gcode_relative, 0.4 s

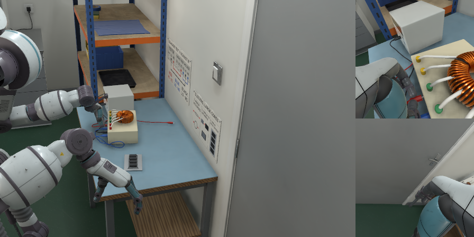R 631 -222 1104, 0 0 -100, 100 0 0, 119, tips 21 -14 152, 30 130 154, 6 130 154. L 198 640 839, 35 -7 -93, 42 -88 23, 0, tips 22 -42 134, 27 -67 136, 8 -56 79. Base. Camera 1031 -1162 1974, -19 86 -48, 97 24 4

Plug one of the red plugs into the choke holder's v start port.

T2 G91 G1 X1.1 Y1.0 Z-0.5 A0.2 B0.2 C0.1 S0.0
M100 (base) 0.3 0.2 0.0
